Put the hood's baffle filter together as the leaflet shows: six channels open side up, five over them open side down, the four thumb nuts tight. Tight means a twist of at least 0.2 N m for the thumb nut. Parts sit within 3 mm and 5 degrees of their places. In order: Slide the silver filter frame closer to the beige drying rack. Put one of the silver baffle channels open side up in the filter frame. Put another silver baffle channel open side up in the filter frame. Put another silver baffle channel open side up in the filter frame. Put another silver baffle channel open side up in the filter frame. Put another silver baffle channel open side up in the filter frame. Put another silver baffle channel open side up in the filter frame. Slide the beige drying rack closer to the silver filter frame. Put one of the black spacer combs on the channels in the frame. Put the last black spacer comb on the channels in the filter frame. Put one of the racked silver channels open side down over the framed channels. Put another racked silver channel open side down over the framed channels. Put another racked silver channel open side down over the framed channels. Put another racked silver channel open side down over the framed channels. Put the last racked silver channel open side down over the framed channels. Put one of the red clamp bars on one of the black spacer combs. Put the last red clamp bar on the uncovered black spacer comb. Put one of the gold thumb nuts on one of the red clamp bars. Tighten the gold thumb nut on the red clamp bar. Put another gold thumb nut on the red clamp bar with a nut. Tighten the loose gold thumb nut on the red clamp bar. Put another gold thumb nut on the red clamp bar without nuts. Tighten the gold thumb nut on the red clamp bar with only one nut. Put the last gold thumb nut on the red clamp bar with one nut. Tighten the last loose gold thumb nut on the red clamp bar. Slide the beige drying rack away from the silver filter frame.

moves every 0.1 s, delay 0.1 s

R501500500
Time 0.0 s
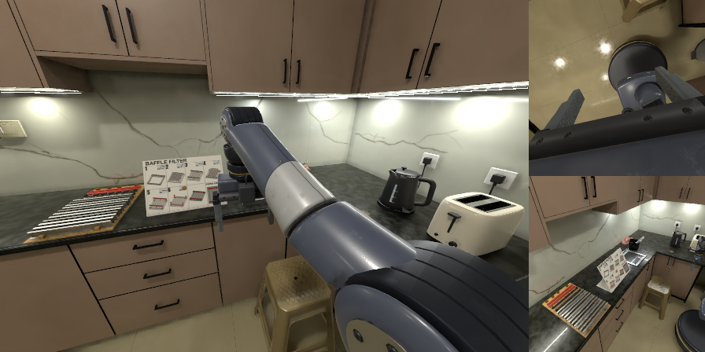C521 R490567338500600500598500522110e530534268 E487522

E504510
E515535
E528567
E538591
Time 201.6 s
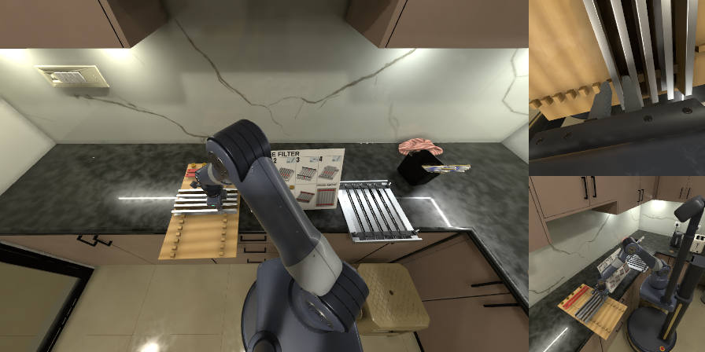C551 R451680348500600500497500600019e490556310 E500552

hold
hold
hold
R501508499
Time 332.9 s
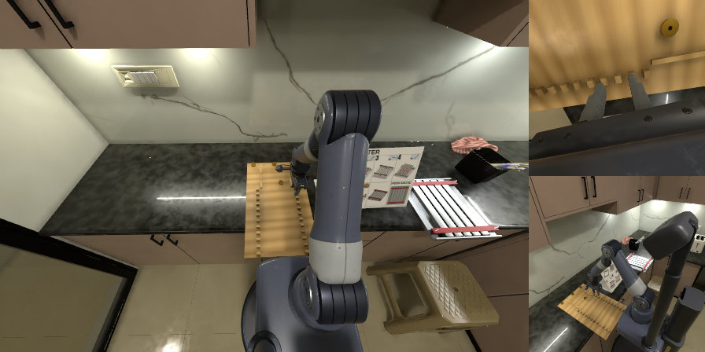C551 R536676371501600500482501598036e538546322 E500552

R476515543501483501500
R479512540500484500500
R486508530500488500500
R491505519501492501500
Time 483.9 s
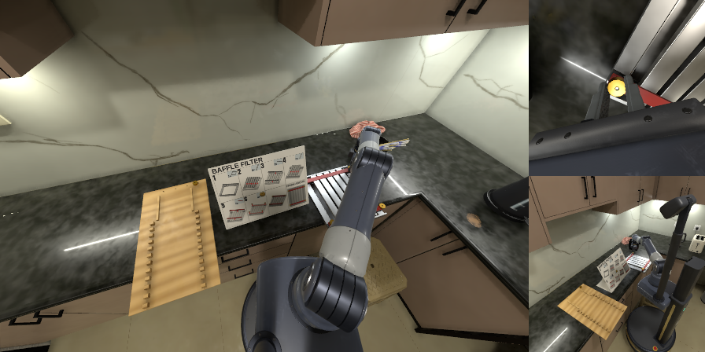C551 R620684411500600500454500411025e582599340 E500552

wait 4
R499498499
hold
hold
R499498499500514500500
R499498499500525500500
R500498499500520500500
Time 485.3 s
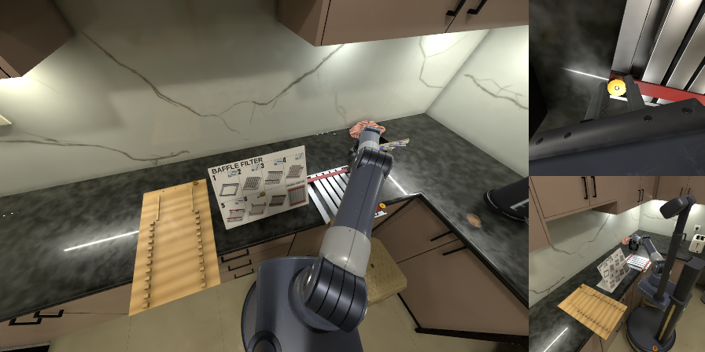C551 R620684411500600500434500425026e582599340 E500552

R500498499501501500510
hold
hold
R499495499
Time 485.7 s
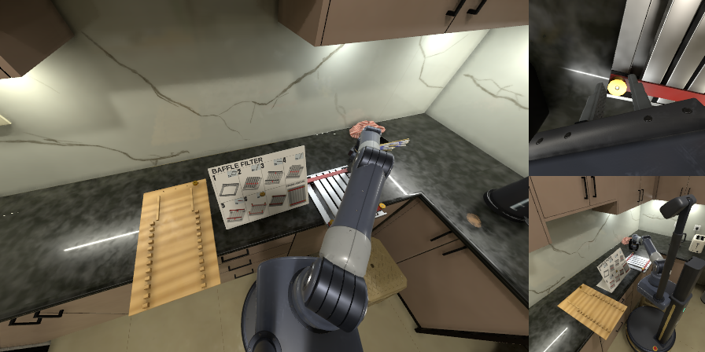C551 R620684411500600501433500425036e582598340 E500552

R499487499
R499483499
R499485498
R499489498
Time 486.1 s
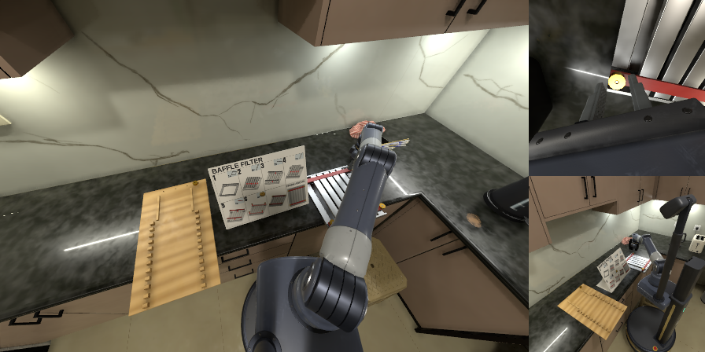C551 R620679411500600501433500426036e582595340 E500552

hold
hold
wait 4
R500500500
hold
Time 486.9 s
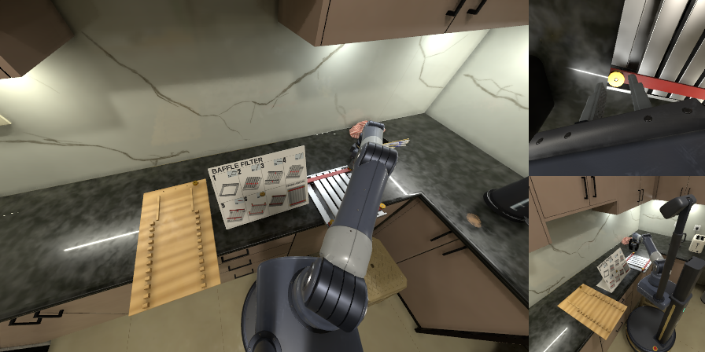C551 R620677411500600501433500425036e582593339 E500552

hold
hold
R496494490500497500503
R492490480500493500500
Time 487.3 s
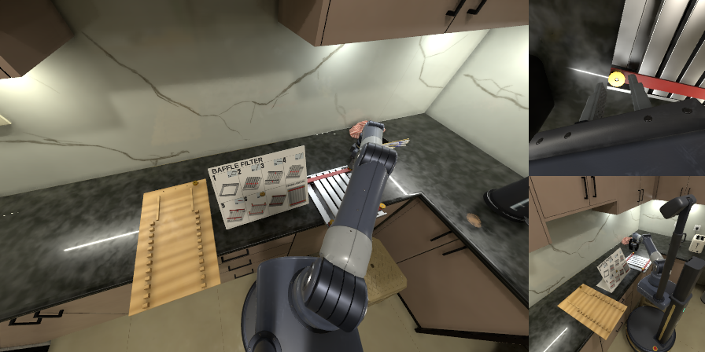C551 R620678411500600501433500425036e582594339 E500552

R486487467500488499500
R481488457500484500495
R480489453500482500500
R481493452499482500500
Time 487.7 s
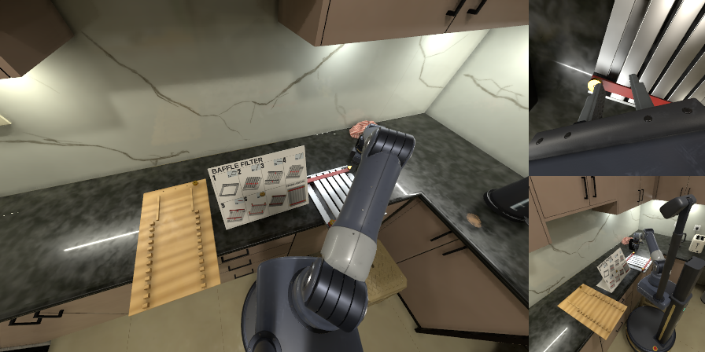C551 R616674401500600501444501417039e579573333 E500552

R480497452499482500505
R479499453499482500500
R479499454499482500515
R479500454499482501500
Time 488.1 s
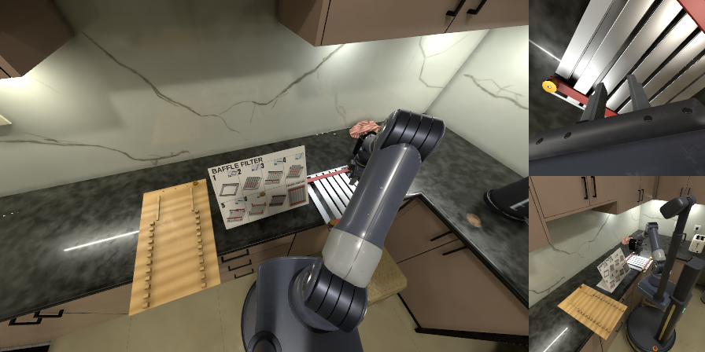C551 R606672378501600501473501404034e574556322 E500552

R479501453500482501492
R480502453500483500500
R480504453499483500500
R480506454499482500500
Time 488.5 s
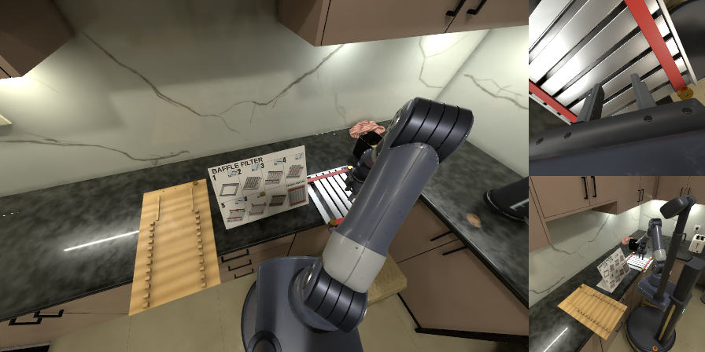C551 R597672358500600501499501400038e571546313 E500552

R481509458500483500500
R483511462500485500500
R487510472499489500500
R492507484499494500500
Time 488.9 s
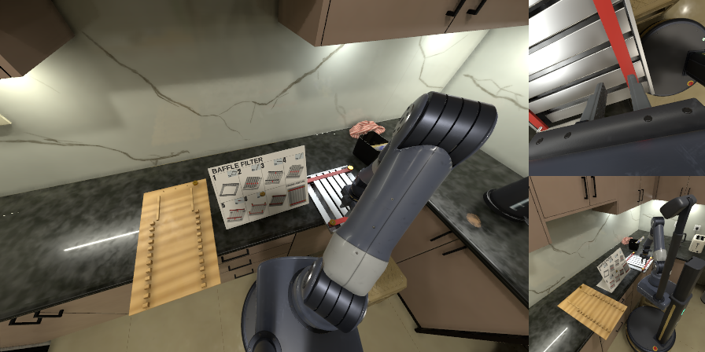C551 R589676339500600501525501403034e569541308 E500552

R497504493500497500500
hold
R500500499
hold
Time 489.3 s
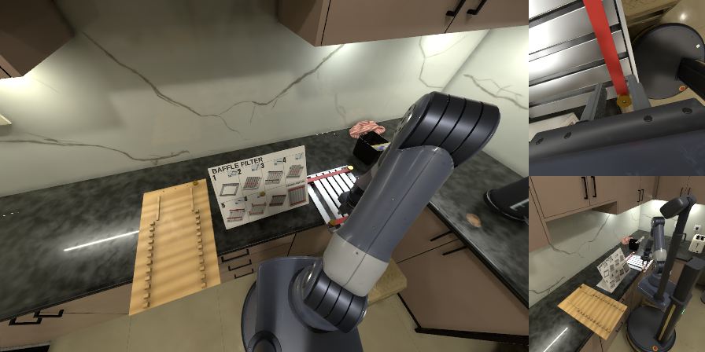C551 R587678335501600501531500405034e569541307 E500552

hold
hold
R500500500
hold
R500500500
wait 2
R500505500
R500510500
R499514499
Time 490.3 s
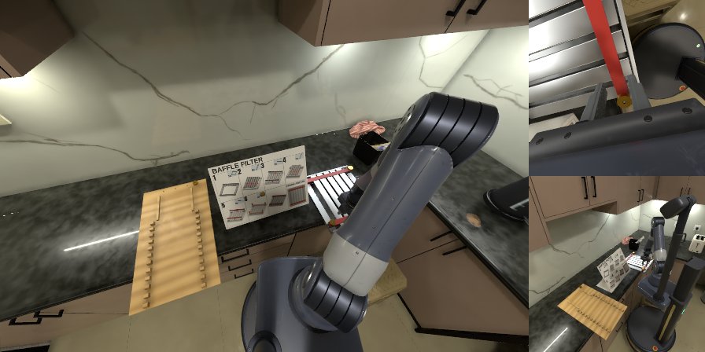C551 R587679335500600500531500405034e570542308 E500552

R499515499
R499513499
R500510500
hold
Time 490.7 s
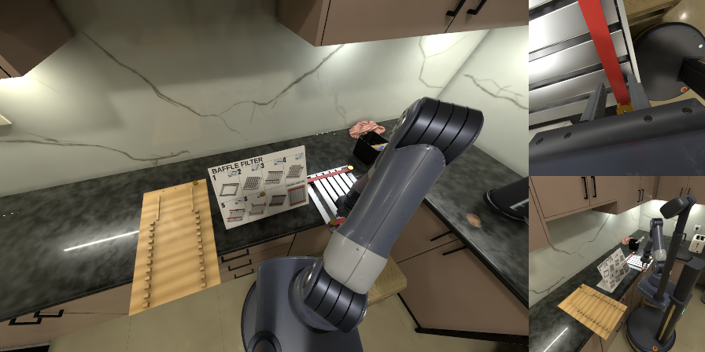C551 R586685335500600500531500405034e572546313 E500552

hold
hold
R500500499500500501466
hold
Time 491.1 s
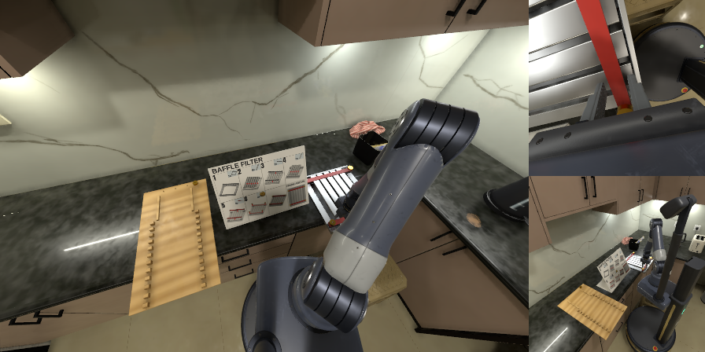C551 R587687335500600500531500405034e573547314 E500552

hold
hold
hold
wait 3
R503500508
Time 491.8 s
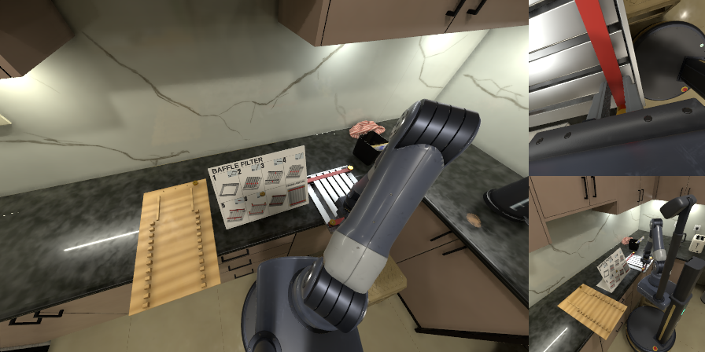C551 R587687335500600500531500405021e573547313 E500552

R507500516
R510500521
R509500520500501499500
R509500520
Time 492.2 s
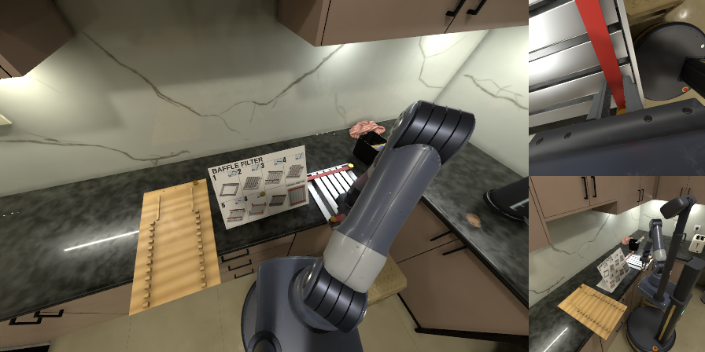C551 R588687339499600500531500405021e574549315 E500552

R509500521
R510499521501501499500
R510499521
R509499521
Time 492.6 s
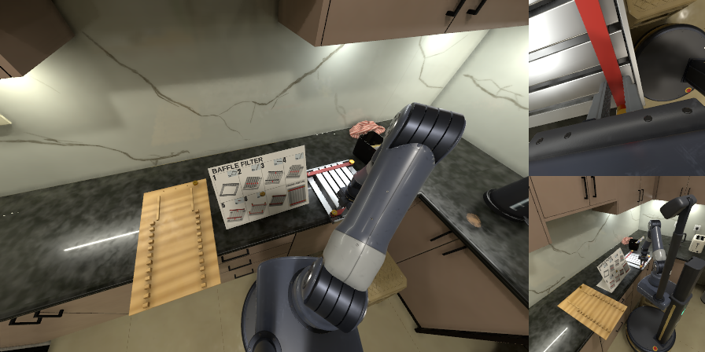C551 R592687347499600499530499405021e574552318 E500552

R509499521
R508498520
R507498520
R507498521501501499500
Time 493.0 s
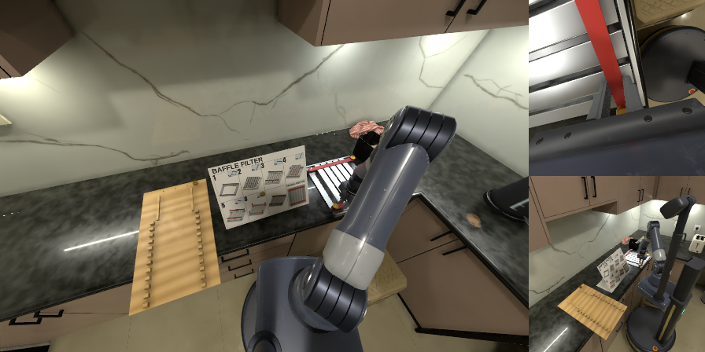C551 R595687356499600499530499405021e575555321 E500552

R507498520
R505498513
hold
hold
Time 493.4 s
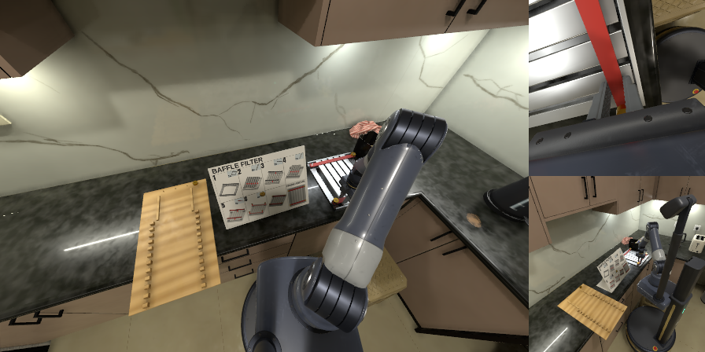C551 R597687362499600499529499404021e575557323 E500552

R501498501501500499514
R501498501501500499513
R500498500501500499500
R500499499
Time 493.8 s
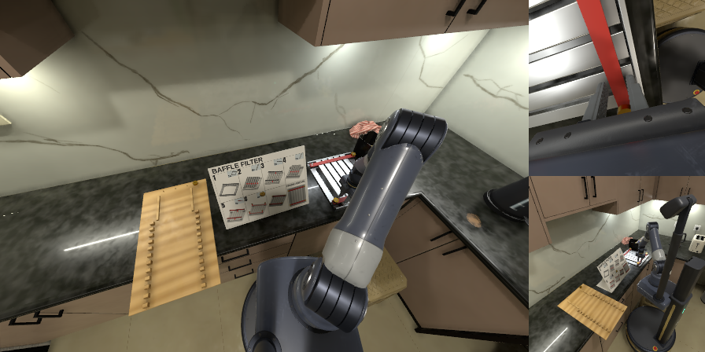C551 R598687363499600499529499404030e575557323 E500552

R500498499
R500488499
R500478499
R500477499
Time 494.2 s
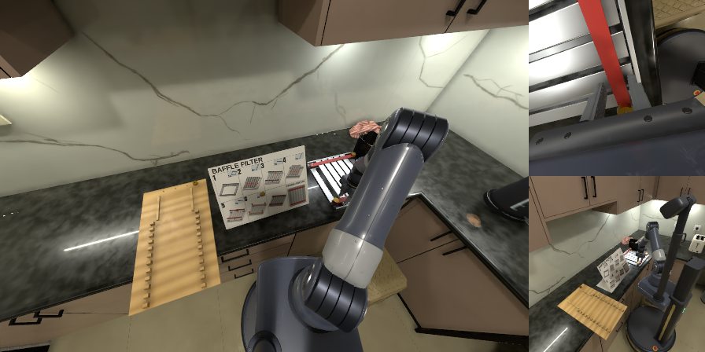C551 R598684363500600500529500404034e574556322 E500552

R500481500
R500488500
hold
hold
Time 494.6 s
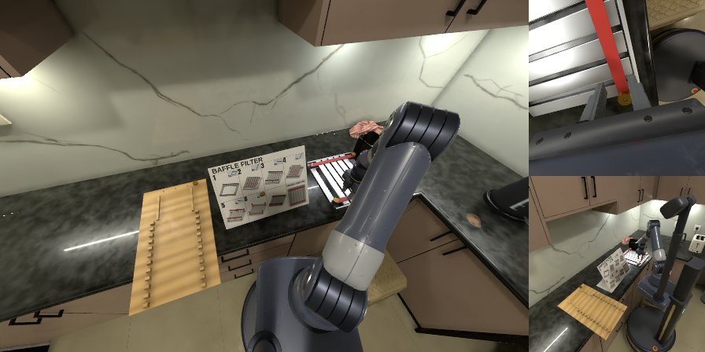C551 R598677363500600500529500404034e572551318 E500552

hold
R495492495500500500505
R488484489
R478479480
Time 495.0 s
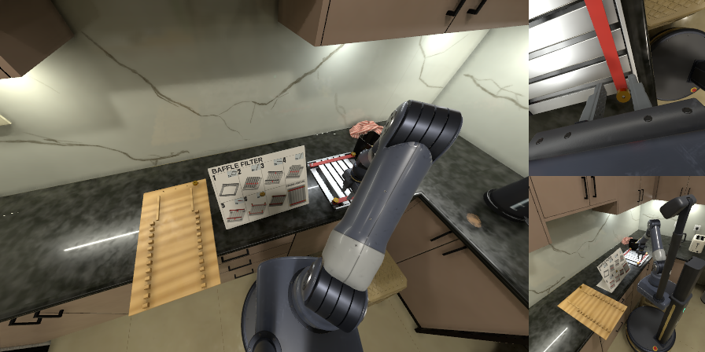C551 R596674362500600500529500404039e571550317 E500552

R469480473500500500497
R466485470
R469492471
R476499478500500500507
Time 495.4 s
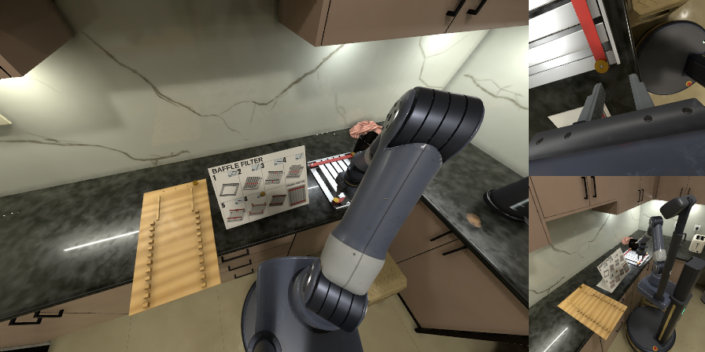C551 R584667351500600500529500404039e563540308 E500552

R485504487
R493504494
hold
hold
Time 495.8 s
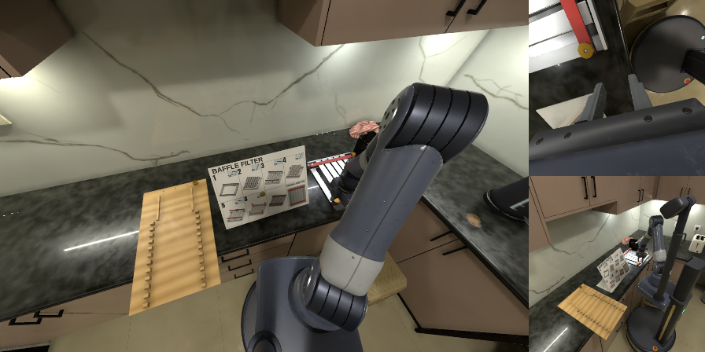C551 R578668346500600500529500404036e560537306 E500552

hold
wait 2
B499503504
B496511518
B492522535
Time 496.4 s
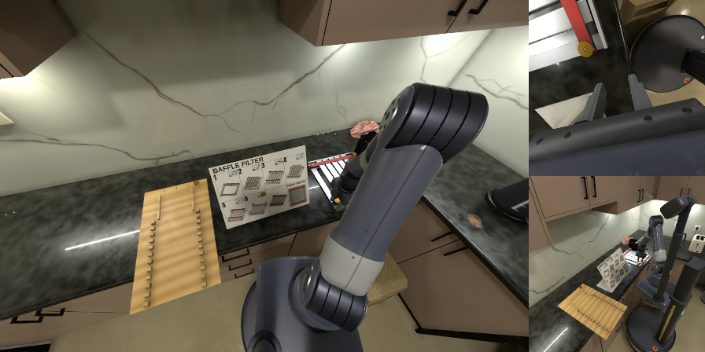C551 R578668346500600500529500404036e560537305 E500552

B488531550
B485537559
B485538561
B487533554
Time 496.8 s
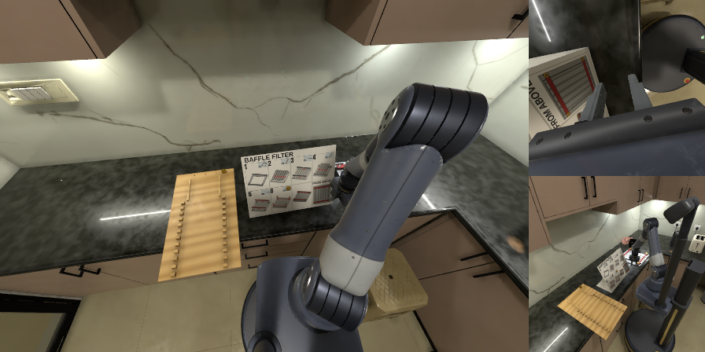C551 R578668346500600500529500404036e563537306 E500552

B490526542
B494516527
B498508510
B500513501
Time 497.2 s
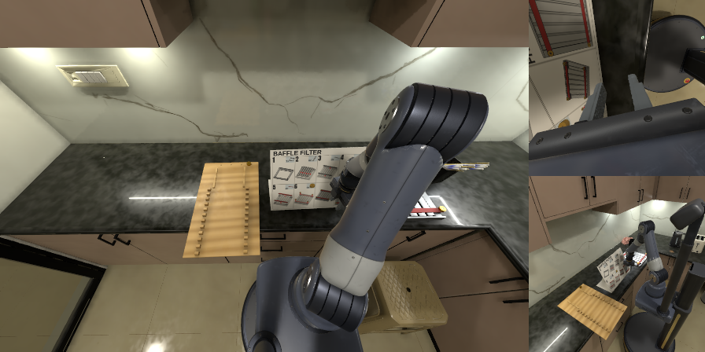C551 R578668346501600500529500404036e561537306 E500552

B500527499
B499541499
B499550499
B500554499
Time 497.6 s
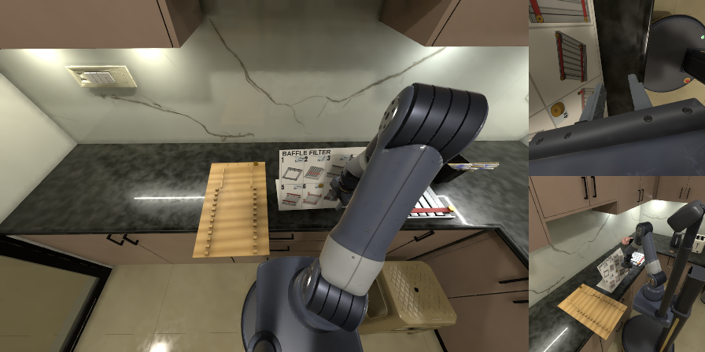C551 R578668346500600500529500404036e562537306 E500552

B500550499
B500541499
B500528499
B500513500
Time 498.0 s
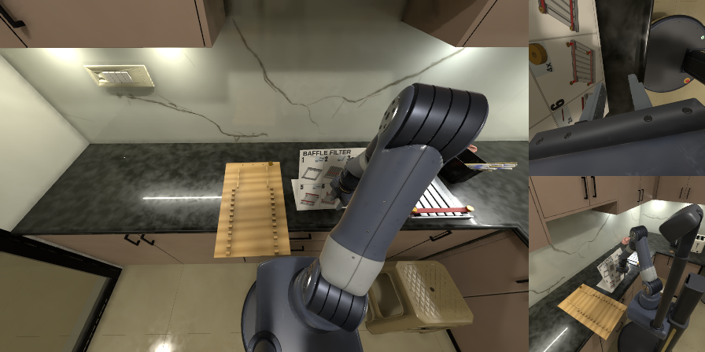C551 R578668346501600500529500404036e562537306 E500552

hold
hold
hold
hold
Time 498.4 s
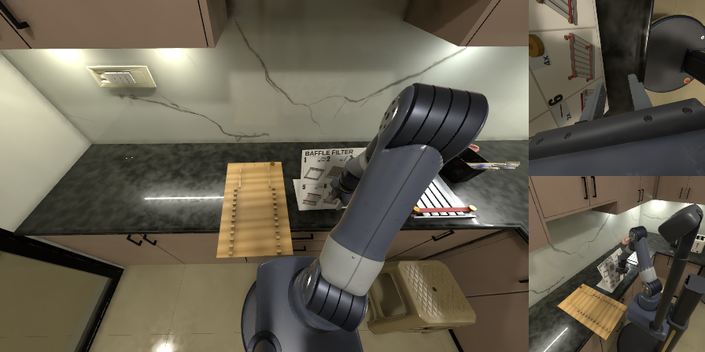C551 R578668346500600500529500404036e559537306 E500552

R488498498
R475497496
R460496496
R448496496
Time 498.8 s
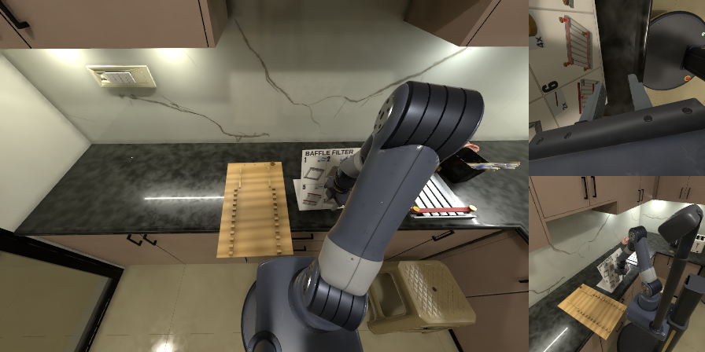C551 R570667345500600500529500404036e557536305 E500552

R444497498
R444498501
R446501506
R449503511
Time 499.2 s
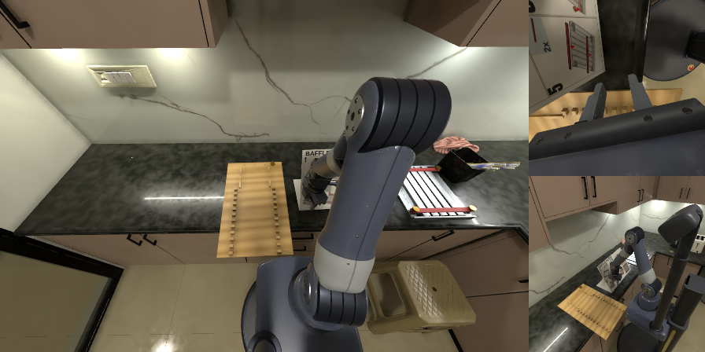C551 R546666345501600500529500404036e544534304 E500552

R453506519
R457509528
R465511538
R472512546
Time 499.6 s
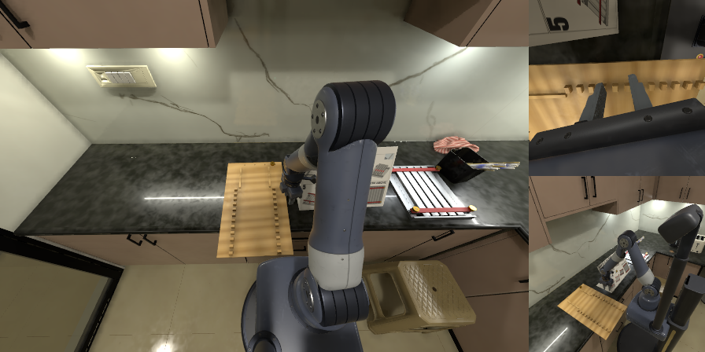C551 R526670355501600500529500404036e533537310 E500552

R480512550
R487511552
R491509554
R493508555
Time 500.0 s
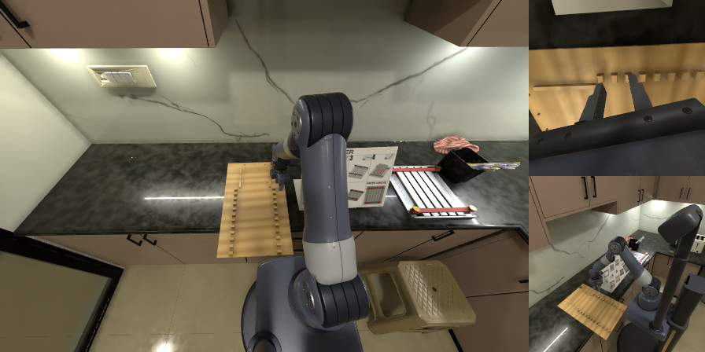C551 R519674374501600500529499404036e528548323 E500552

R494509554
R494510554
R495510554
R496510554
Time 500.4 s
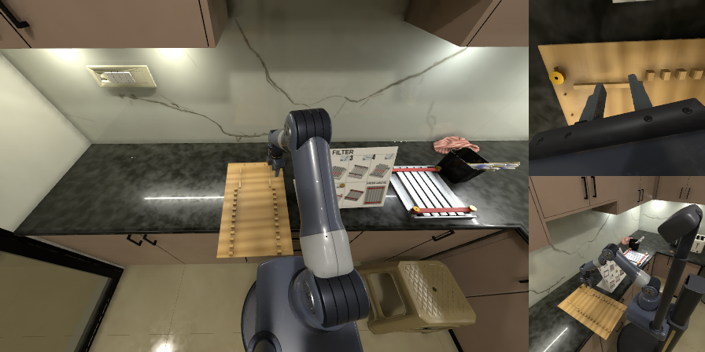C551 R515678398501600499529499404036e526564336 E500552

R497509552
R497508546
R497506534
R498503522
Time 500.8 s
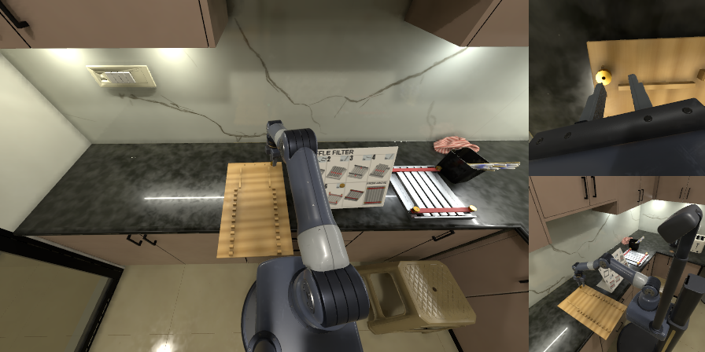C551 R513683422501600499529499404036e526585346 E500552

R500500510
hold
hold
hold
R500506499500499501500
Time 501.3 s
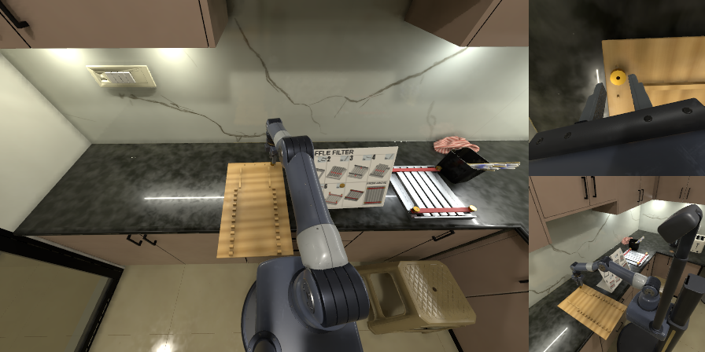C551 R513684426500600500529500404036e525594349 E500552

R500512498500498501500
R501513498500498500500
R501511498
R500510498
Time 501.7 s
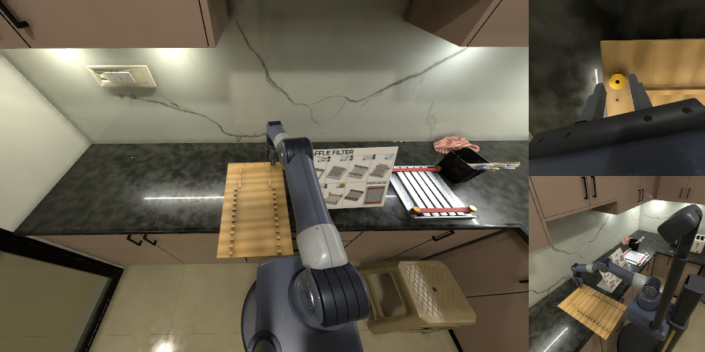C551 R513688426500600500531500405036e526596349 E500552

R500509499
R500505499
R501501499
hold
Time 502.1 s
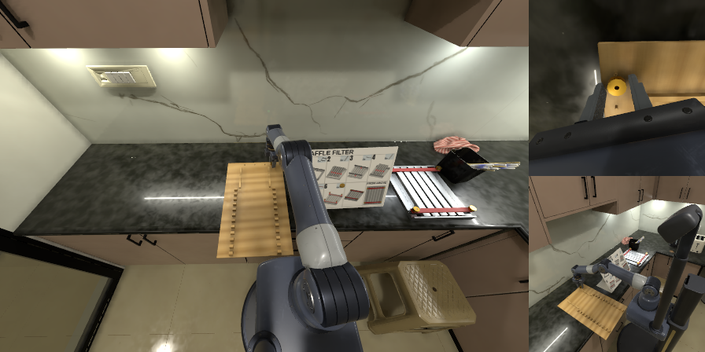C551 R513692426500600500531500405036e525599350 E500552

R501499500500500500464
hold
hold
hold
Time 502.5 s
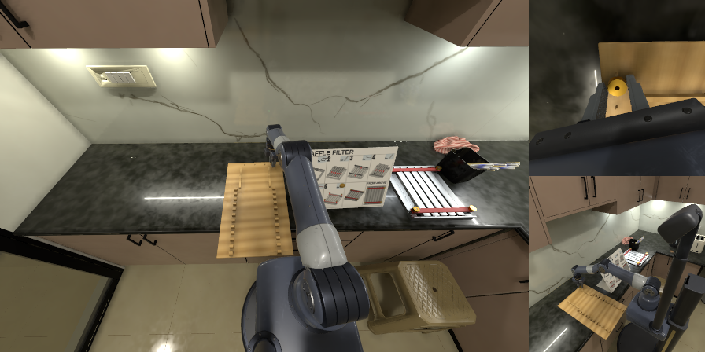C551 R513692426500600500531500405031e525599350 E500552

hold
hold
R500498499
R500494499
R500488499
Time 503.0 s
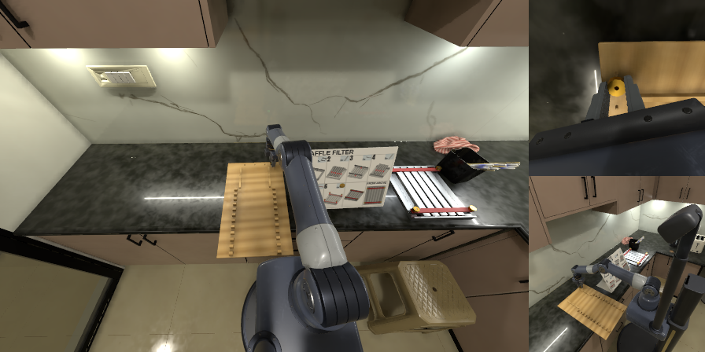C551 R513692426500600500531500405024e525599350 E500552

R501480499
R501476499
R501481498
R501489498
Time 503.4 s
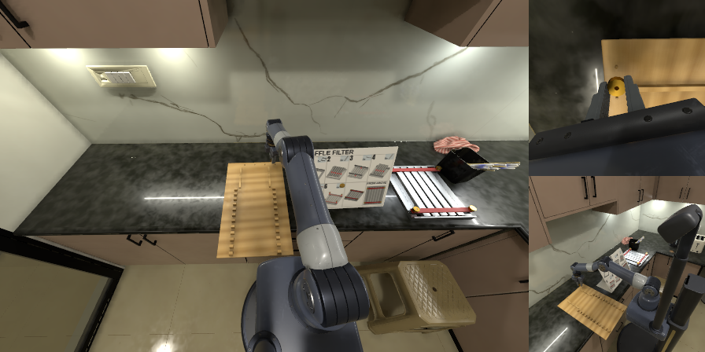C551 R513684426500600500531500405024e525594349 E500552

R501494499
hold
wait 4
R501498498
hold
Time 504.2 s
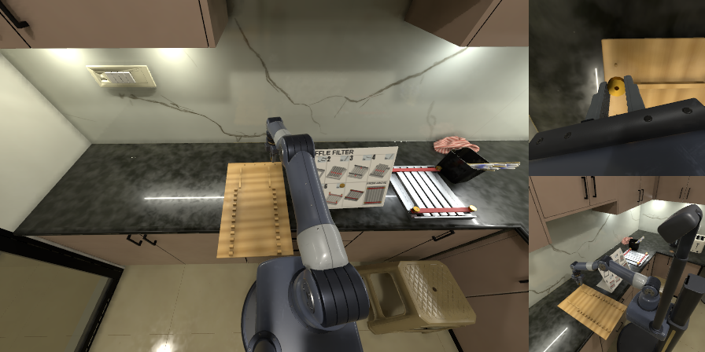C551 R513682426500600500531500405024e526592348 E500552

hold
hold
R500498489501496500500
R501495476501491500500
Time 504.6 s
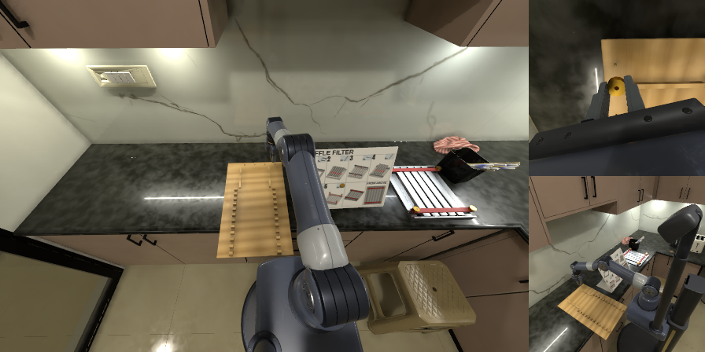C551 R513682426500600500531500405024e526591348 E500552

R502490462500487500500
R503488452499484500500
R503487448500482500500
R503487447500481500500
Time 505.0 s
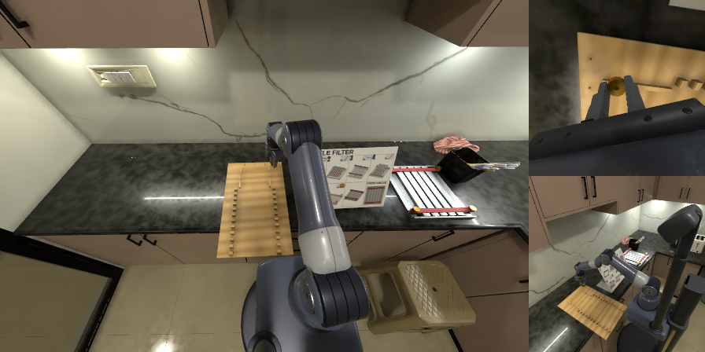C551 R513680414500600500545500411024e526573341 E500552

R504487446499481500500
R505488448499482500500
R506489450499482500500
R508489451499481500500
